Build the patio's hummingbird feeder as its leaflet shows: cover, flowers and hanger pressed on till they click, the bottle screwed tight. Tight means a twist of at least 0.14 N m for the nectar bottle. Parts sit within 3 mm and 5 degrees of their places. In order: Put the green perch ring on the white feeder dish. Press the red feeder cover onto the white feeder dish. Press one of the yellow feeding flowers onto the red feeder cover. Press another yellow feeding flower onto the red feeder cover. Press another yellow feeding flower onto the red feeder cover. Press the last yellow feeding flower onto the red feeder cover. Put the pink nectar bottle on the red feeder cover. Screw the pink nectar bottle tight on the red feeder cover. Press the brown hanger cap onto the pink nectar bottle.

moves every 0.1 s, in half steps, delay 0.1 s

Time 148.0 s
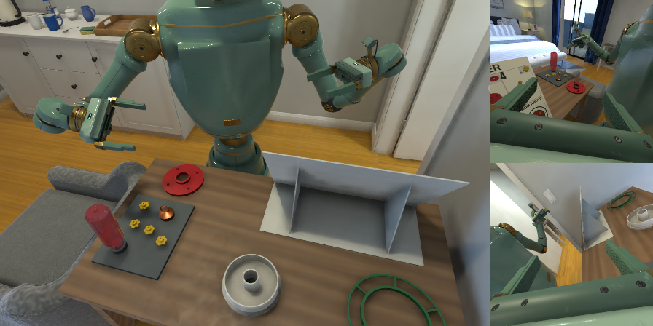C544 R424610401598517496489542410110e359635465 L541603430405515472473510596110e573651487

hold
L498508504504500504500
L493524511511500509500
L488542521520498516500
R500498502 L483556530530496523500
L478564540535496528500
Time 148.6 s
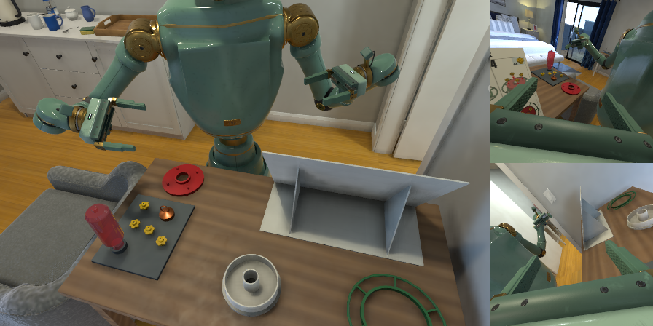C544 R424610400598517496489542410110e359635465 L539612435404507472471492595110e563655499

L477566546537494528500e418504590
L477562552537492528500
L476554554536490526500
L479546548532490521500
L484532539526492517500
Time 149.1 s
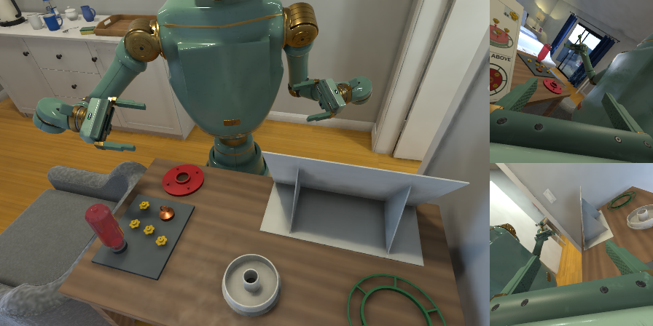C544 R424609401598517496489542410110e359635465 L533628448407493464471454584110e541651524

L489522527519496510500
L494512517512498505500
L497506510
hold
L500500500500500500500
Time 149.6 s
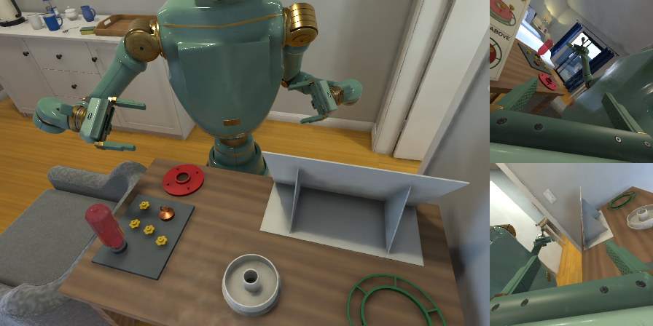C544 R424610401598517495489542410110e359635465 L531632452409491460471444578110e536648530

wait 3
R504496498498500498500
R509490495497500494500e500500496
R515484491497502492500e499498494
R521478488495502487500e501498490
R526470485494502483500e503500486
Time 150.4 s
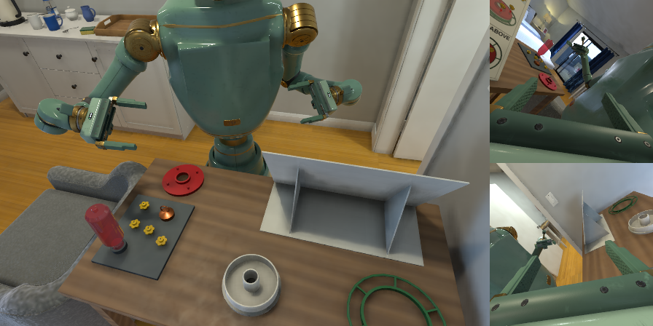C544 R427607399599512494490541409110e359635463 L531632452409491460471444578110e536648530

R528464481494504479500e504500484
R531458477494504475500e504500482
R531452473497506472500e504500480
R531446469499510468500e506500479
R532440463500512464500e506500477
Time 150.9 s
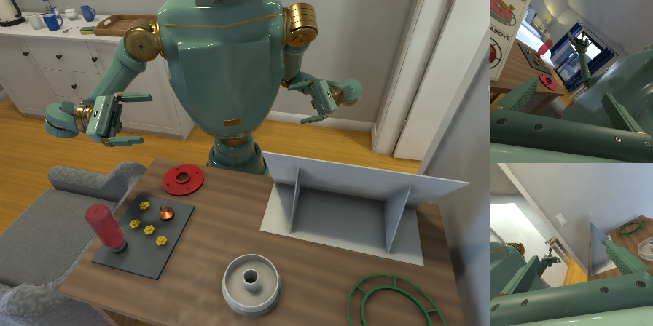C544 R435596392599489490495539408110e360635457 L531632452409491460471444578110e536648530

R528436459502514462500e509498473
R523436452508516463500e509496471
R520440444512518461500e509496467
R517446433516522461500e512494463
R516458425522526466500e512492461
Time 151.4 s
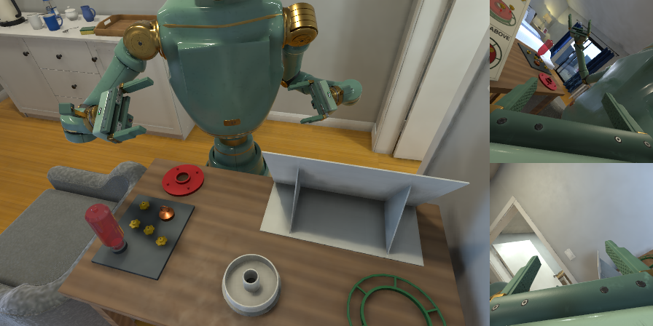C544 R442580381589460478497544410110e361633450 L531632452409491460471444578110e536648530

R516474419529528473500e512488459
R517494415534528479500e512486459
R521514414539528488500
R525538416545528497500
R528558424548528507500e510476459
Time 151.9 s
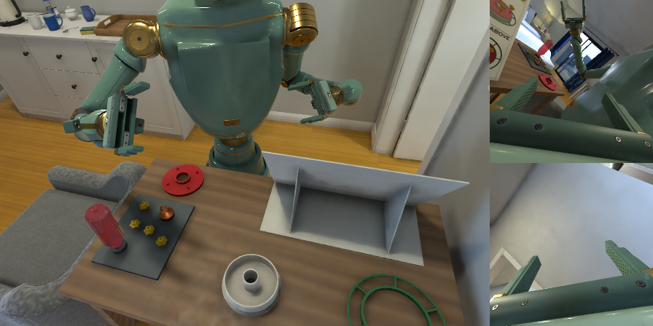C544 R447576358569453445490569428110e365630438 L531632452409491460471444578110e536648530

R531580435551526517500e510474459
R531598449551522529500e510472461
R526608464548520537500e508468463
R518616482547516547500e508464463
R508616497545510555500e508464465
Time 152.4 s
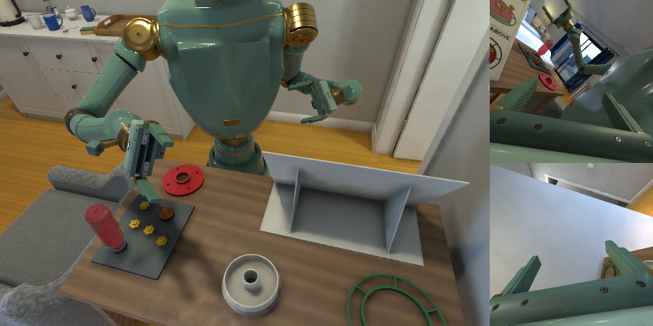C544 R455599342558498419462587470110e368623427 L531632452409491460471444578110e536648530

R499612510542502561500e507464467
R490604521538494564500e507462469
R483592530535488566500e507464473
R476576538532482564500e509466475
R474560540528478557500e506470479
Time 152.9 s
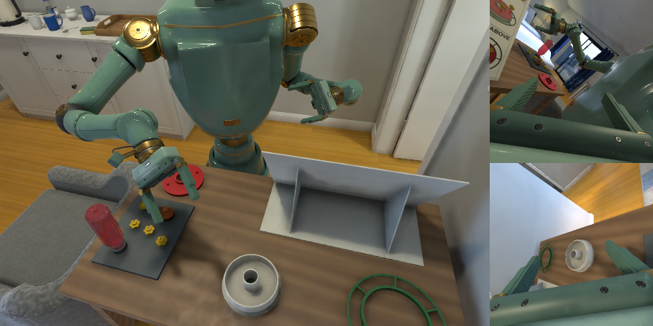C544 R454631347539561431414551497110e370612418 L531632452409491460471444578110e536648530

R472546539525476549500e506472483
R472536537524474545500e506474484
R472526535522476540500e505478486
R477518530519478532500
R481514524515480526500
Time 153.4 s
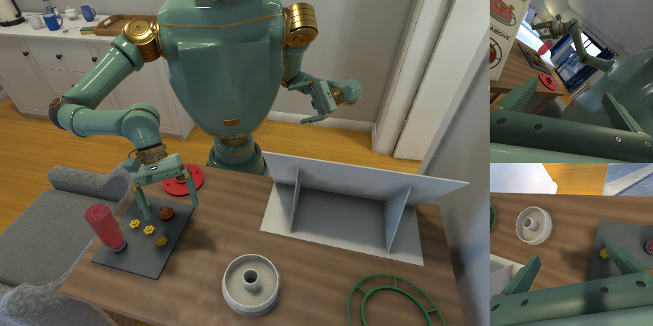C544 R446642357519587454403512481110e371605414 L531632452409491460471444578110e536648530

R484510520512484519500
R486504515511488515500
R491502509507492509500
hold
hold
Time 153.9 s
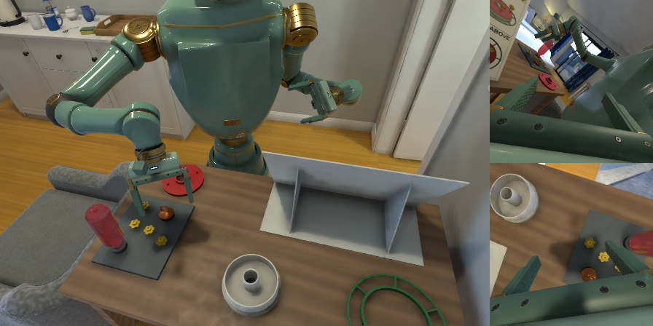C544 R442644361512593464405500470110e372603413 L531632452409491460471444578110e536648530

hold
B501501501
B504504505
B509507510
B513511515
B517515519
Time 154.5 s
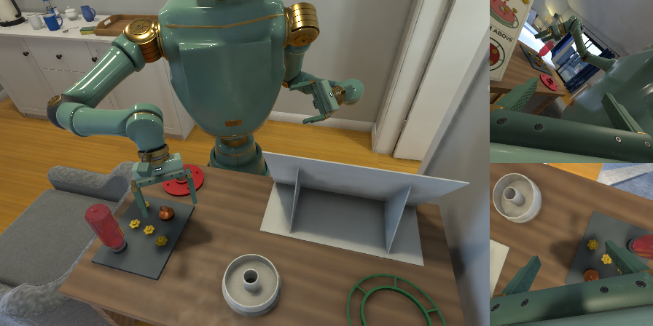C544 R446644359512593464405500468110e375603409 L533631451409491459470444577110e538648529

B520518523
B523521526
B525523529
B528525532
B529526534
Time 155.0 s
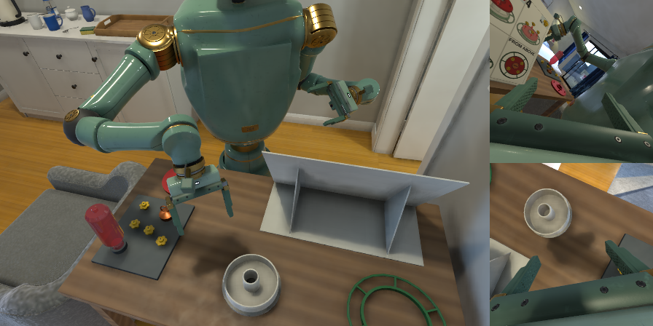C544 R475644345516593466409500458110e401603386 L552632446414491449462444574110e549648524

B531528536
B531528535
B530527535
B529527534
B529526533
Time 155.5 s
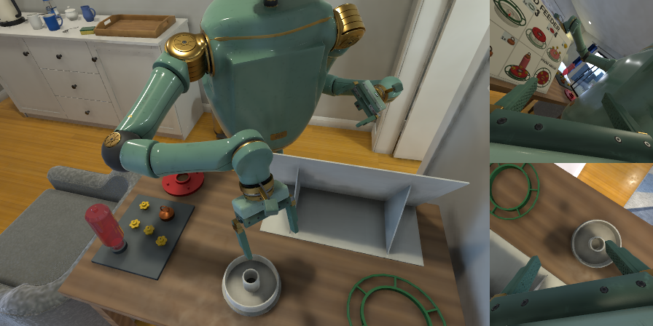C544 R513644332520593469416500446110e435603362 L576632443422491438452444568110e563648519

B526524531
B524521527
B521518524
B517515520
B514513516
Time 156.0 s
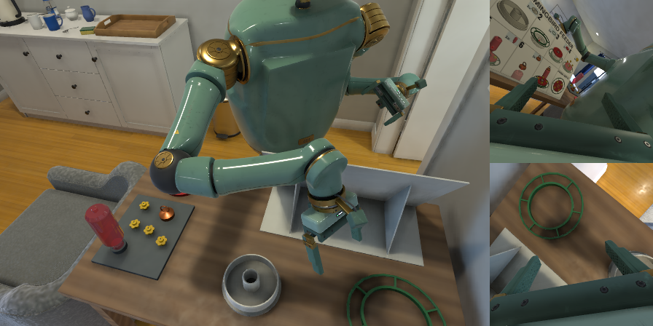C544 R544644326524593471422500438110e462603348 L595632442429491430445444562110e573648517

B510509511
B505504506
hold
hold
R500498502
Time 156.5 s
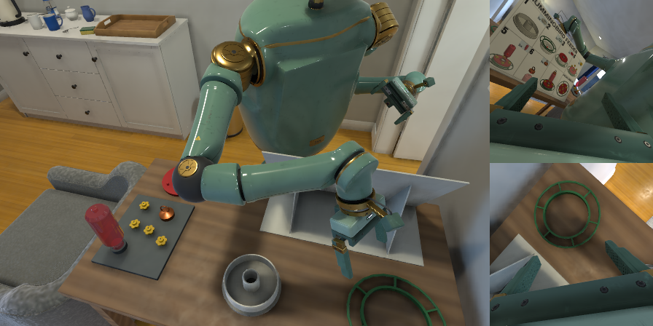C544 R553644325524593472424500435110e468603345 L600632443431491428444444561110e575648517

hold
hold
hold
R504524496500500500492
R511550491500500500460
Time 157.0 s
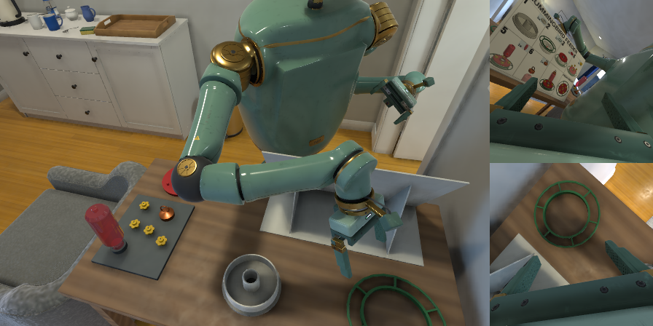C544 R553645325525593471424500435107e468604346 L600632443431491428444444561110e575648517

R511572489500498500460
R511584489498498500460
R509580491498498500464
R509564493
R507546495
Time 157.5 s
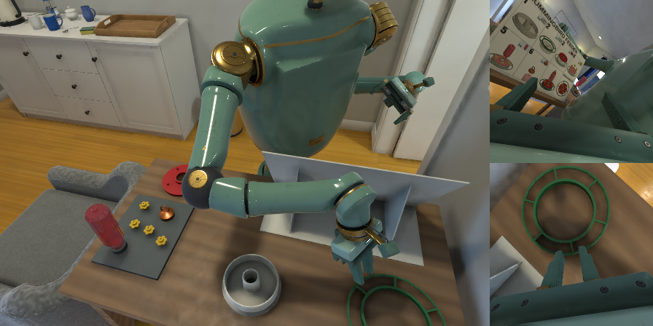C544 R556665322524593472424500434026e471615349 L600632443431491428444444561110e575648517

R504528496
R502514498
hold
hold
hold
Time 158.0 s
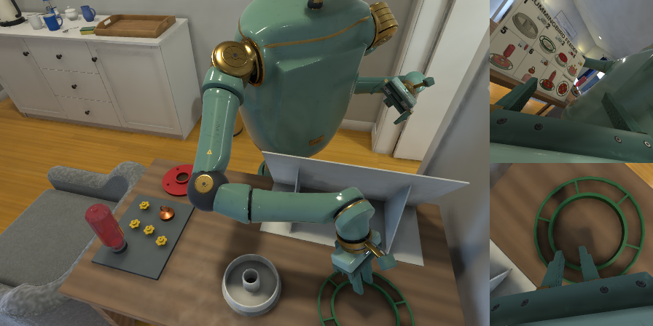C544 R557671321525593472425500434026e472616350 L600632443431491428444444561110e575648517

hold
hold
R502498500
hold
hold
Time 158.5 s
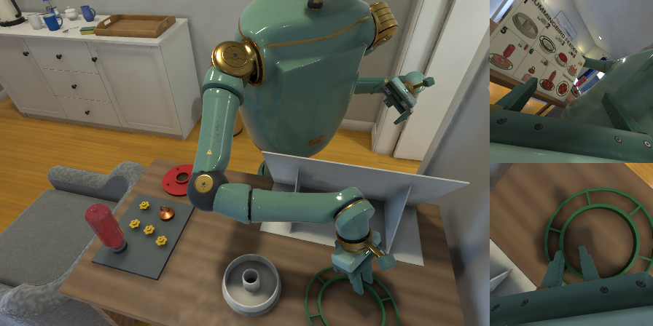C544 R557671321525593472425500434026e472616350 L600632443431491428444444561110e575648517

hold
R479490508
R456482514
R434484517
R426492521
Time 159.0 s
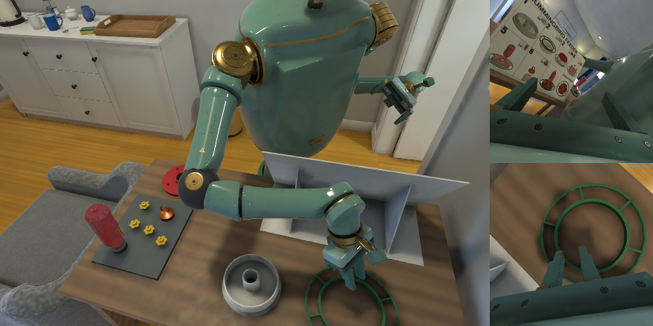C544 R548668324525593471425500434026e463614351 L600632443431491428444444561110e575648517

R430500521
R444506516
R463512510
R477512506
R488508503
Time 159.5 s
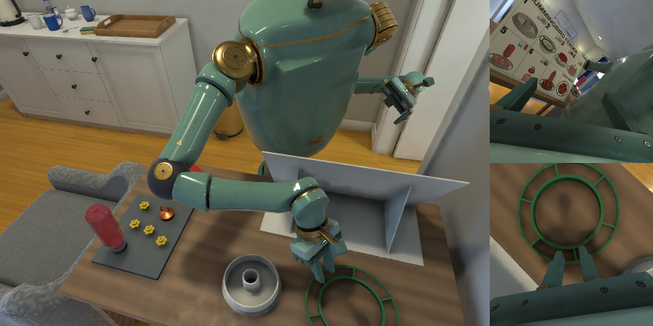C544 R535670327525593472424500434026e450612355 L600632443431491428444444561110e575648517

hold
hold
hold
R502516500
R502534500
R502536500
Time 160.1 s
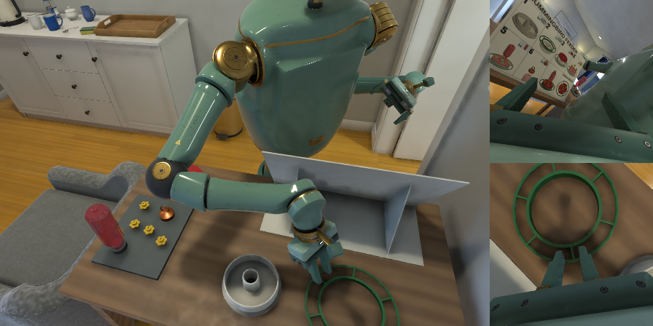C544 R535673328525593472425500434026e451613356 L600632443431491428444444561110e575648517

R500528500
R500514500
R500504502
hold
R498500500500500500474
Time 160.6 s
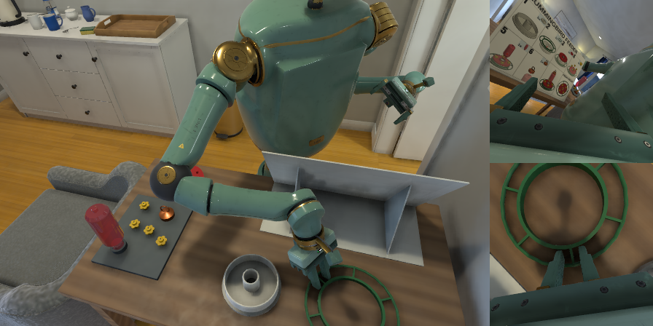C544 R535678327525593472424500435026e451615356 L600632443431491428444444561110e575648517

hold
hold
R500500500
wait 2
R500476500
R500452500500502500500
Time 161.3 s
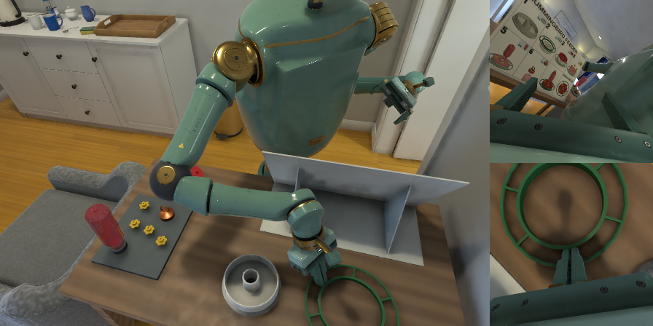C544 R535677328525593472424500435003e451614356 L600632443431491428444444561110e575648517

R494450497500512500500
R488460495500522500500
R483470490500524500500
R479480488500520500500
R481486490500514500500
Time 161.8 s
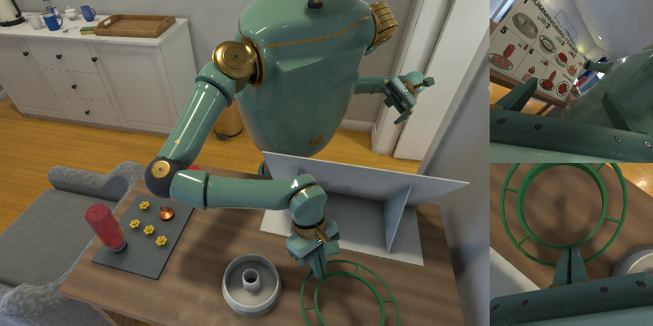C544 R532666326520593469415500447003e449610355 L600632443431491428444444561110e575648517

R485492492500510500500
R492496497
hold
hold
hold
R500496500 L500496500e505492511
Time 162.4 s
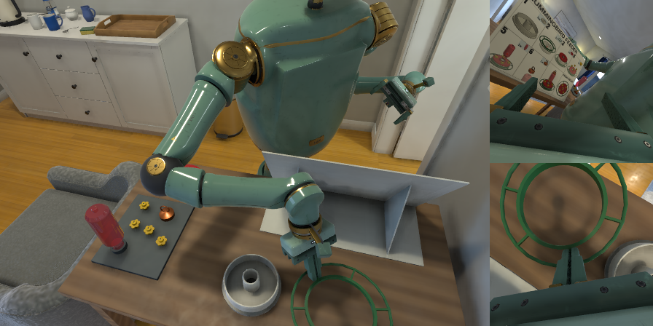C544 R529665324518593467412500452003e448609355 L600632443431491428444444561110e575648517

R500484500498500500500e500488504 L500486502e517470534
R500468502e499474506 L500472504e525450549
R500456502e499462506 L500460504e527442549
R500448500e499456506 L500448502e528440543
R500450500e501456506 L500450500e523444532
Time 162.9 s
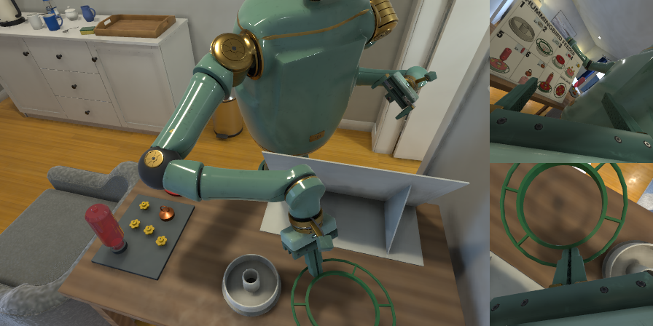C544 R529657324518593467412500452003e448601356 L600624443431491428444444561110e581635528

R500454500e501458506 L500456500e519448526
R500458502e499460506 L500460500e516450522
R500460502e499460506 L500460500e514452520
R500460500e499460506 L500460502e516452520
R500462500e501462506 L500462502e514454518
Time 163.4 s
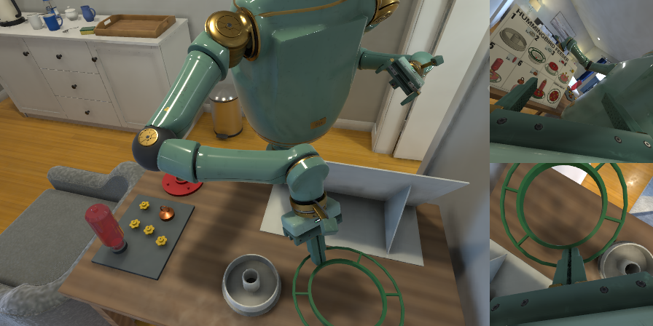C544 R529645324518593467412500452003e449589358 L600612443431491428444444561110e587621534

R500464500e501462506 L500464500e514454516
R500462500e501460506 L500462500e518450518
R498464502e501462506 L500464500e520448518
R498474502e501466508 L500472500e520448518
R500488500e502482504 L500486500e516462516
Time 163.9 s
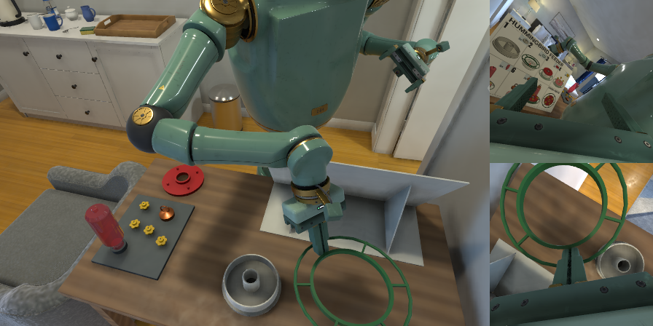C544 R529635324518593467412500452003e449579359 L600602443431491428444444561110e592608539

Le511484509
hold
L500498500
hold
hold
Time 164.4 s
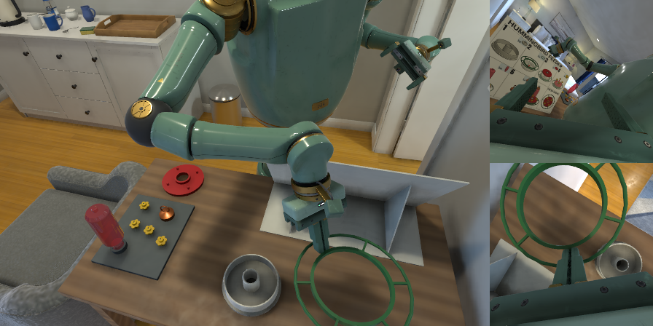C544 R529634324518593467412500452003e449579360 L600601443431491428444444561110e593606540

B496501494
B485502479
B473504462
B465507449
B461508443
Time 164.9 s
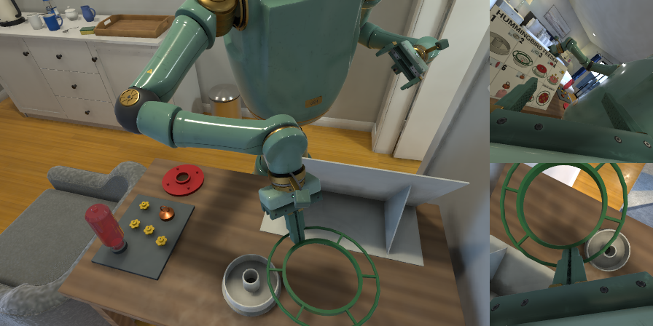C544 R515634333515593466409500460003e440579371 L595601445425491434449444565110e596606542

R502498500500500500500 B461507443
R502500498 B466506450
B474504463
B487502481
hold
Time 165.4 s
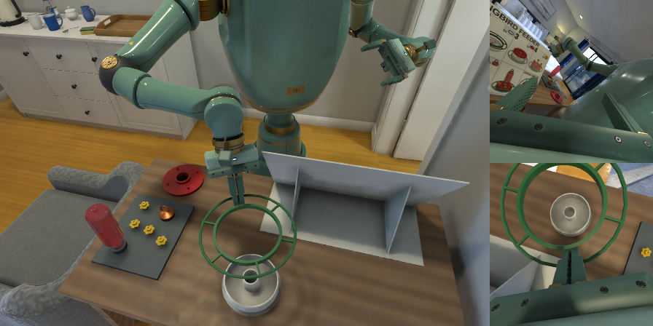C544 R487634355509592463403500476003e419578408 L585601452415491449462444574110e604606546

hold
hold
hold
hold
hold
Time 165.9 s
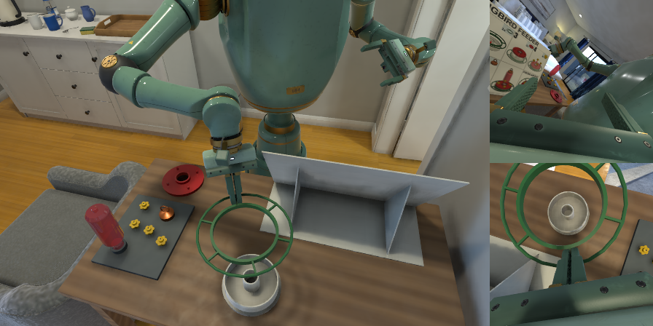C544 R486634355509593463403500477003e418578410 L586601451414491449462444574110e605606546

hold
hold
hold
R501520492
R504546482
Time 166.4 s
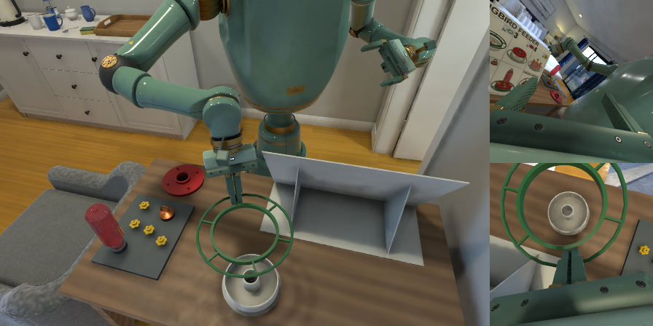C544 R487635355509593463403500477003e418579410 L586601451414491449462444574110e605606546

R504570478
R502580476
R502576480
R502562484
R503542488498498500500
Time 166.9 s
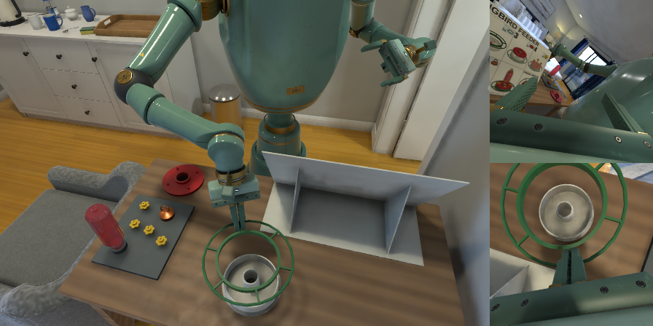C544 R488654349509593464403500477003e424587410 L586601451415491449462444574110e605606546

R501528492
R500512496
R500502498
hold
hold
R500520498498500502500
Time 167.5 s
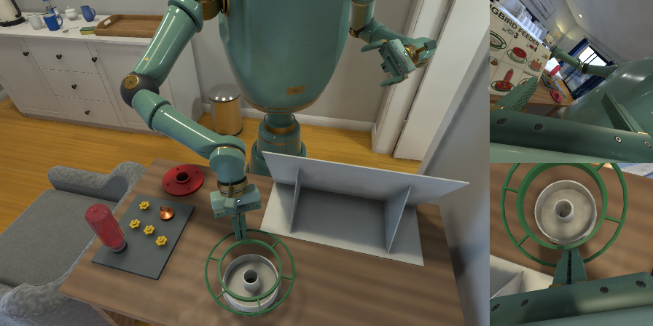C544 R488659347509593463403500476003e427590410 L586601451415491449462444574110e605606546

R500540496496500502500
R502544496
R502540496496500500500
R500536500
R498532502
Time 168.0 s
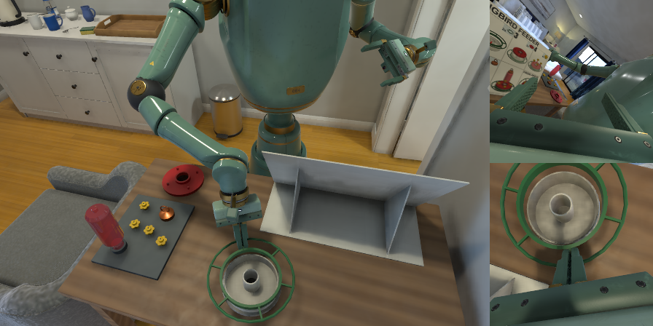C544 R489669346509592461403499476003e431594410 L586601451415491449462444574110e605606546

R500528500
R502524500
R500512502
hold
R498502500
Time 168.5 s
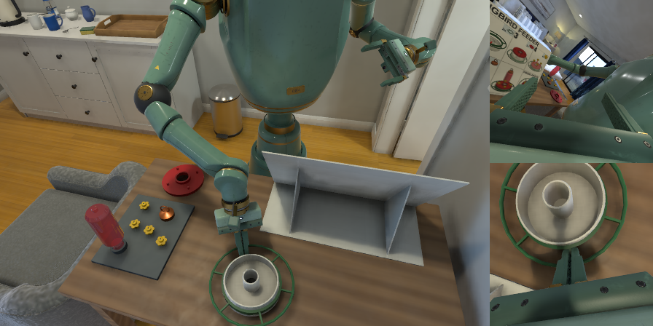C544 R489675346509592461403499476003e433597411 L586601451414491449462444574110e605606546

hold
R498502500500500502515
hold
hold
hold
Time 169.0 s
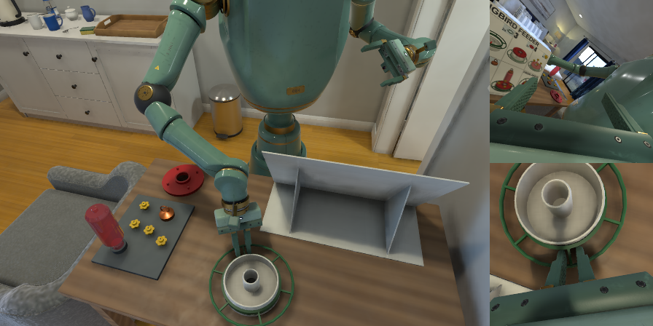C544 R488676346508592461403498476018e433597411 L586601451415491449462444574110e605606546

R500494502
R499474508
R497452514
R492446521500504500500
R483454526498510498500
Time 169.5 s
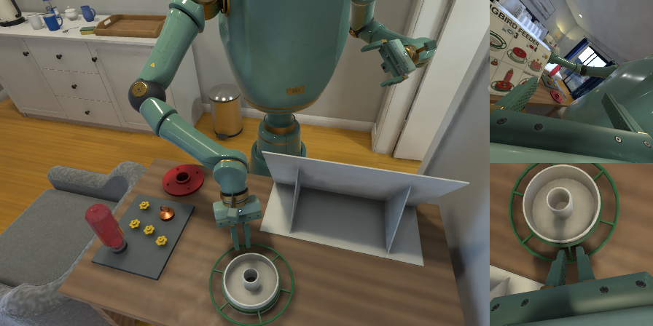C544 R488669348508591460403498477018e430594411 L586601451414491449462444574110e605606546

R465470547496522498500
R449482569494534499513
R440488578490542499500
R437492582488550499518
R435496584488554501500
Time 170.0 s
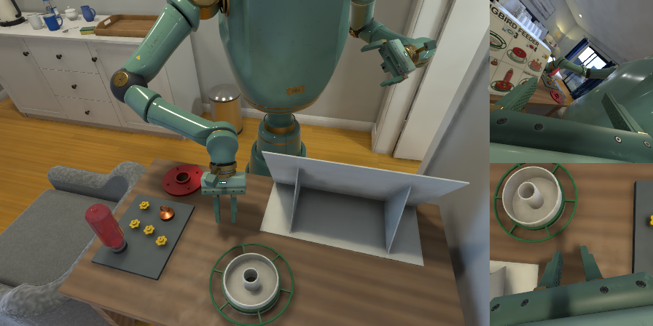C544 R474662367494588453401499511049e414591423 L586601451414491449462444574110e605606546

R435496584488558503516
R433496586487560505500
R433496586487560507503
R433496588489560507500
R433498590491558507500
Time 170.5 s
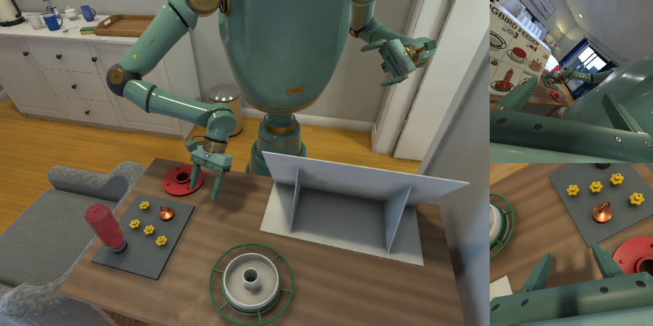C544 R455660391465582455422500562068e408594435 L586601451414491449462444574110e605606546

R435502588491552509500
R437508586493546509500
R446514577497536508500
R455516564497526506500
R467514545500514504500
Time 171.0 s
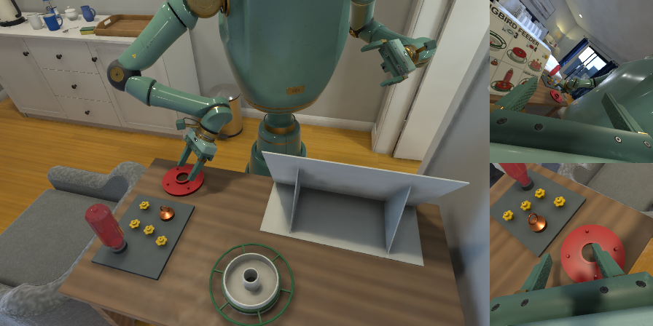C544 R440662412445577467450501587068e404595445 L586601451414491449462444574110e605606546

R479512528
R491506513500502502500
hold
hold
hold
hold
